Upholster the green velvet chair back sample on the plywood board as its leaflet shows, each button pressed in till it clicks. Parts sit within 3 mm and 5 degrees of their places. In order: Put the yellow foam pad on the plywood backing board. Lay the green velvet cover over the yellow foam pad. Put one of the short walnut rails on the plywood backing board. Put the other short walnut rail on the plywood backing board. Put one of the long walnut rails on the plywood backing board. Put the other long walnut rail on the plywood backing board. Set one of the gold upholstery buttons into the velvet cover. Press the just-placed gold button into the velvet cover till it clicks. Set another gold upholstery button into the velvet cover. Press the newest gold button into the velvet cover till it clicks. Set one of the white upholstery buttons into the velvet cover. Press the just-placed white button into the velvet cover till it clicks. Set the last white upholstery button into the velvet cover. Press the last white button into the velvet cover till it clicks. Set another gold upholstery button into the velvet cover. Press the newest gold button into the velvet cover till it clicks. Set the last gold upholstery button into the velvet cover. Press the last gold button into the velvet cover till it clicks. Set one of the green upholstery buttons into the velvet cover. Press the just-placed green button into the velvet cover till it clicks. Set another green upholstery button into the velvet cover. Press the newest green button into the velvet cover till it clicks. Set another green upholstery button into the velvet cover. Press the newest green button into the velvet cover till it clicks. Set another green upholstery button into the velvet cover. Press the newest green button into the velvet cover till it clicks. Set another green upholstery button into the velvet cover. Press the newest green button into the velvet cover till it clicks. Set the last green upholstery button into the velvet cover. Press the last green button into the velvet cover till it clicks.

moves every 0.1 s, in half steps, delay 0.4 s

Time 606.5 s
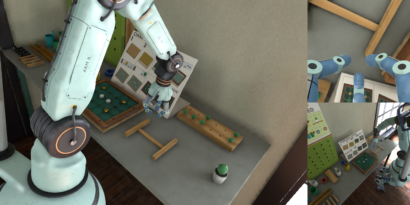C536 R526648435491599506434489574028t500478646i519511646m481511646e482528393

R571506577504494502500
R559512579504494500500
R533532559
R507550536
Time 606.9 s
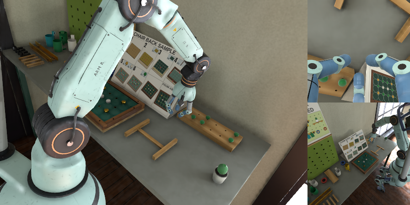C536 R546647442488599507430486570028t500478646i519511646m481511646e495537400

R498552516502500500500
R498544504
R500526500
hold
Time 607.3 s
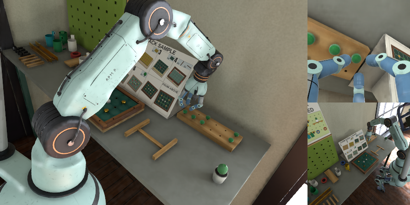C536 R557652456487599508428485567028t500478646i519511646m481511646e504548408

hold
hold
Rt500505500i496498500m504498500
hold
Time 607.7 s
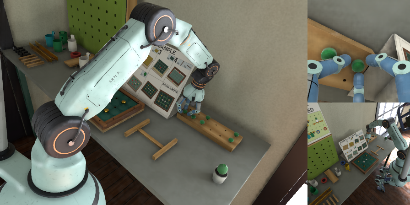C536 R557660457487599509428484567028t500478646i519511646m481511646e506551409

Ri496498500m504498500
Rt500505500i496498500m504497500
Ri496498500m504497500
Rt500499500i496497500m500499500
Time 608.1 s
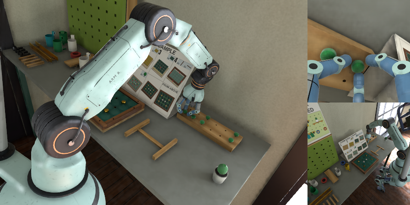C536 R556660457487599509428484567022t500481646i516509647m483510646e506551409

R500488500t500503498i496497497m504497497
R500464498t500508496i490494494m511494494
R506440494t500514493i485492490m517491490
R514422488
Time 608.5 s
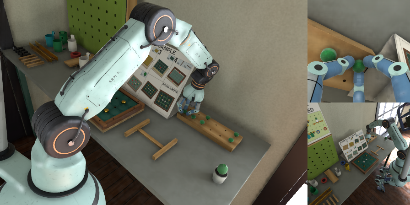C536 R556660457487599509428484567018t500483647i514508647m485509647e506551409

R500424480
R465444469
R433468461
R419486455
